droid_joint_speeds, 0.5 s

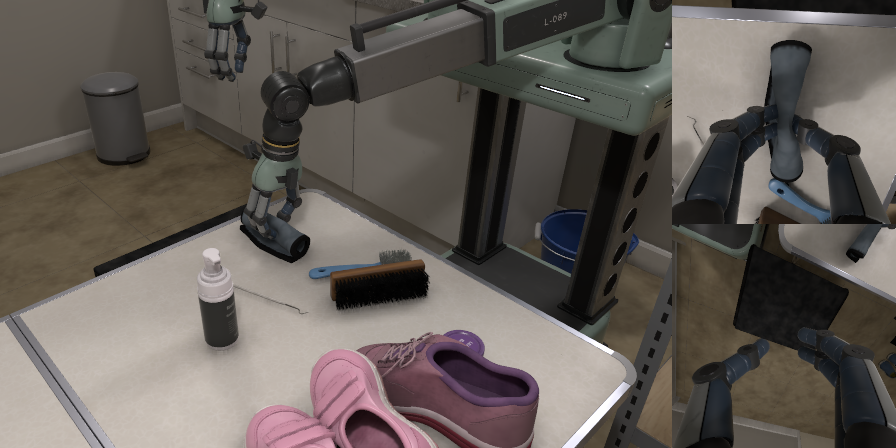R joints 19 99 94 0 -99 -44, 530 -334 230, 0 0 -100, 91 42 0, 31, tips 0 -25 145, 12 23 146, -12 23 146. L joints -21 79 205 7 -73 20, 637 -83 36, 5 -14 -99, -100 -1 -5, 5, tips 0 12 145, 12 -10 146, -12 -10 147. Torso joints 586. Camera 1168 659 615, -57 -62 -54, -74 68 0

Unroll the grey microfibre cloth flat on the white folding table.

[0.00, 0.00, 0.000, 0.00, 0.00, 0.00, 0.75, 0.000, 0.000, 0.000, 0.000, 0.000, 0.000, 0.000, 0.000, 0.000, 0.00, 0.00, -0.003, 0.00, 0.00, -0.02, 0.97, 0.000, 0.000, 0.000, 0.000, 0.000, 0.000, 0.000, 0.000, 0.000, 0.000]
